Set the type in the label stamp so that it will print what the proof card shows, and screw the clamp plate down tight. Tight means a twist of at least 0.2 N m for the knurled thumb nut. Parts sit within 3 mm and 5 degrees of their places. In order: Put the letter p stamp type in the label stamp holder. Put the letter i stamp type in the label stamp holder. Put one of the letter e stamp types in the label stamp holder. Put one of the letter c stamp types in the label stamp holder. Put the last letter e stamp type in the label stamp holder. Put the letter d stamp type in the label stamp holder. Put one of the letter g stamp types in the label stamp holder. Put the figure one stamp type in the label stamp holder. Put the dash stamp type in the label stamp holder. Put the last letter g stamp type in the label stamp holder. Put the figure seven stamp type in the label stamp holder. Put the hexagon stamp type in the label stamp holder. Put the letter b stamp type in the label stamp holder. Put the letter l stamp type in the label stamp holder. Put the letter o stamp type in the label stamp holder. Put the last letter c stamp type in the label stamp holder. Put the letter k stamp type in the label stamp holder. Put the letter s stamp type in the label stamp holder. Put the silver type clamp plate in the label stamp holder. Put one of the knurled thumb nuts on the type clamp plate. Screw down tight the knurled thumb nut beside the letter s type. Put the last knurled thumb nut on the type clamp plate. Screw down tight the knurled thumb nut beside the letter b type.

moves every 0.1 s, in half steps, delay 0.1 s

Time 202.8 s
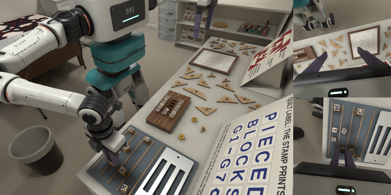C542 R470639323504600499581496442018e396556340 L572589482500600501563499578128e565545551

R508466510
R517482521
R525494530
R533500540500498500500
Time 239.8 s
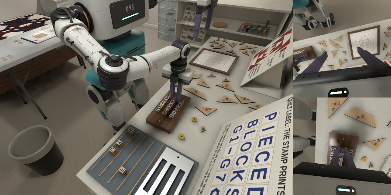C542 R534643404505600499584496446018e476566355 L572589482500600501563499578128e564543551

hold
R500504500
R500506500
R500506500
R501504498
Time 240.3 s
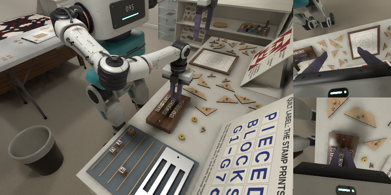C542 R534643404505600499584496446018e476566355 L572589482500600501563499578128e564543551

hold
R500500500
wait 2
R500500500500500500515
R500500500500500500506
hold
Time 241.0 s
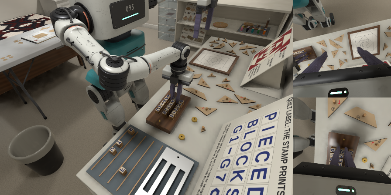C542 R534644404505600499584496446018e476567356 L572589482500600501563499578128e564543551

hold
hold
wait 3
R500492500
R500480500
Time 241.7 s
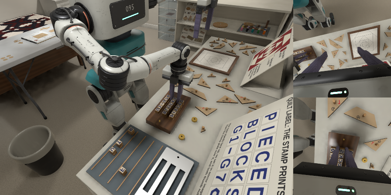C542 R534644404505600499584496446024e476567356 L572589482500600501563499578128e564543551

R499468502
R499464502
R499468494
R498476486
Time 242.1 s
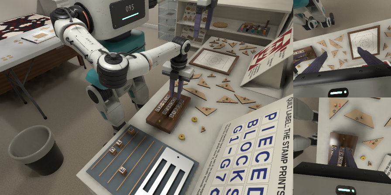C542 R534638404505600499584496446024e477564355 L572589482500600501563499578128e564543551

R496488475
R494496464500502500540
R490500452500502500540
R488500440500502500540
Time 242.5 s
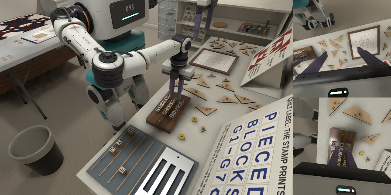C542 R533634398505600499584496445024e471562350 L572589482500600501563499578128e564543551

R487500432500502500540
R484500425500500500540
R484502418499500502540
R484502415499502502540
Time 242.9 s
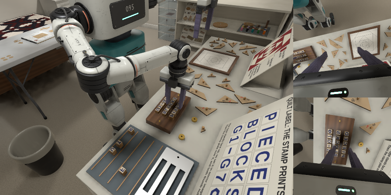C542 R530634384505600500583496445062e464561345 L572589482500600501563499578128e564543551

R484502411500502500540
R483502405500500500533
R480500403
R479498405
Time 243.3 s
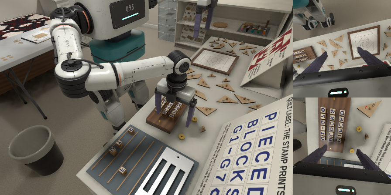C542 R526635364504600500583496444128e454560340 L572589482500600501563499578128e564543551

R479498405498502499500
R477500404
R479500407499502502500
R480500413499502502500
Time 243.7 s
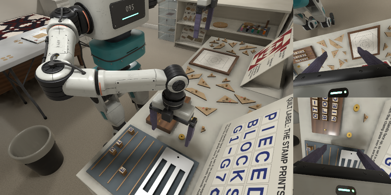C542 R521635342505600500582496443128e445559337 L572589482500600501563499578128e564543551

R482498417
R485498421
R487500428498502499500
R489502436
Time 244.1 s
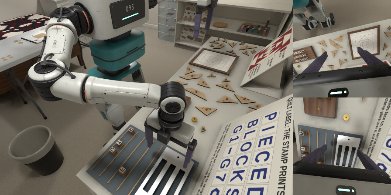C542 R517634323504600500582496443128e442558337 L572589482500600501563499578128e564543551

R491500447
R494500459
R496506471
R497514481
